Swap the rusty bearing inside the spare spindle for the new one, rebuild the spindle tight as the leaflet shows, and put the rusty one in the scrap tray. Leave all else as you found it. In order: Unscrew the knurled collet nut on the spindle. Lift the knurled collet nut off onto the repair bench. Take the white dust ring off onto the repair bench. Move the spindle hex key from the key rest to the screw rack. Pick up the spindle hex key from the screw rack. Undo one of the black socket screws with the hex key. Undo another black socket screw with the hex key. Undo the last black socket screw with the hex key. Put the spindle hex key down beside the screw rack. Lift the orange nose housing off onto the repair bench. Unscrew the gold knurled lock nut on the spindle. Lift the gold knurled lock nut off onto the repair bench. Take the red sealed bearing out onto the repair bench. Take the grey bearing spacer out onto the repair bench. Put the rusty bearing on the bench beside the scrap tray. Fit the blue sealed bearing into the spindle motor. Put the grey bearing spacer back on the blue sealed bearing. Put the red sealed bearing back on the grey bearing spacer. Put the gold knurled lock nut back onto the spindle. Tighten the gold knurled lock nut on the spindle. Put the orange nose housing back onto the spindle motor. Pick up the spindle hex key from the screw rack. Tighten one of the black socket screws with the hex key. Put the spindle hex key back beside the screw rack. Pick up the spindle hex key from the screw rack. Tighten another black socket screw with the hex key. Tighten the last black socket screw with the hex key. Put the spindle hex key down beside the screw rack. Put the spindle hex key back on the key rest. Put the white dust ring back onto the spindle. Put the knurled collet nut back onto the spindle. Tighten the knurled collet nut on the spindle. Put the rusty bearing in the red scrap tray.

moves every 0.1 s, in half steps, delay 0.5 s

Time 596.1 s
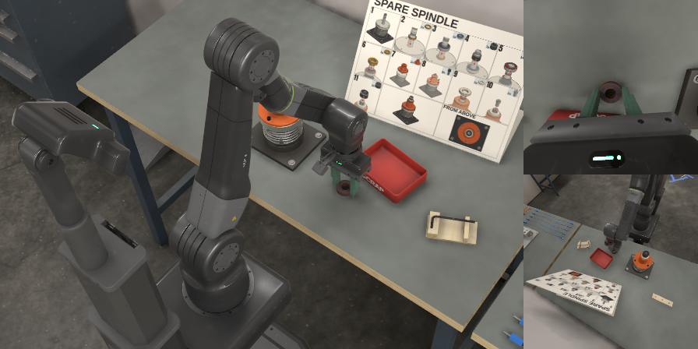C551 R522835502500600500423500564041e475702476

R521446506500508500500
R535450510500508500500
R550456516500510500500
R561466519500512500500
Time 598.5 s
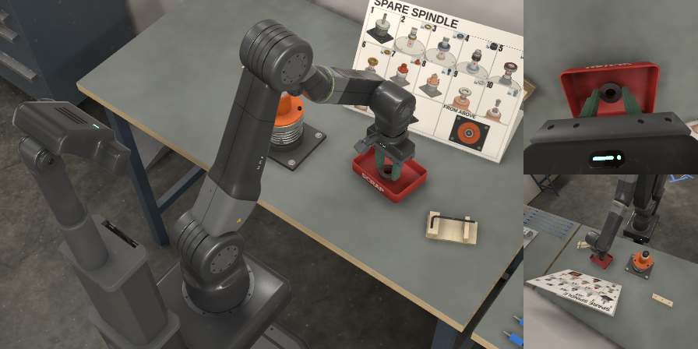C551 R548833511500600500436500577041e489709482

hold
hold
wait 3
R497494500
R497474500
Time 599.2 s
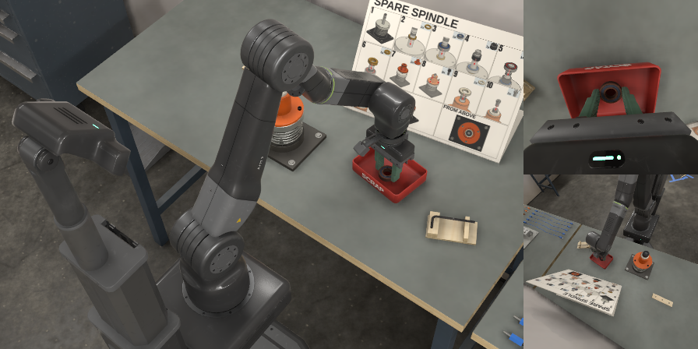C551 R548834511500600500436500577041e489709483

R499450498
R497422497500498500500
R495404494500494500500
R488394489500490500500
R482394481498488501500
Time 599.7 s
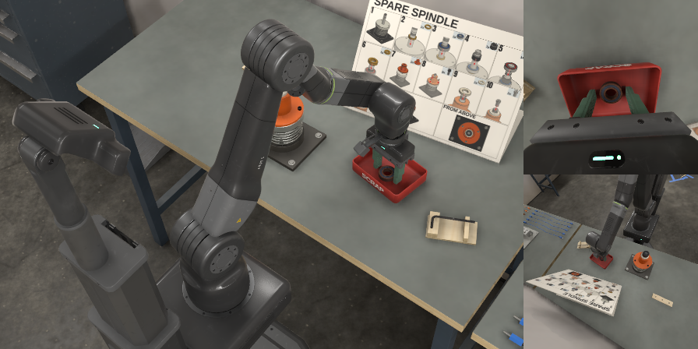C551 R548834510500600500436500577055e489709483

R475396471498486501500
R469400463500486500500
R465410462500488500500
R466426463500490500500
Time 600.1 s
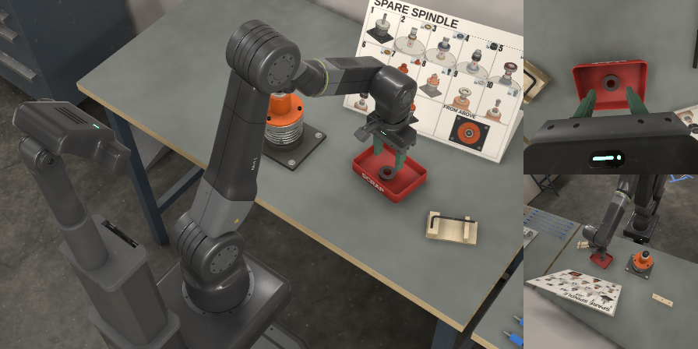C551 R548819510500600500435500576055e482704477

R473448468498492501500
R479466476
R488484486500498500500
hold
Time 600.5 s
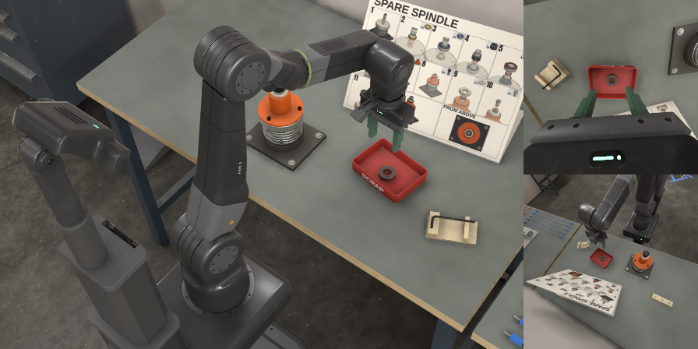C551 R543797504500600500428500569055e469698466

hold
hold
hold
hold
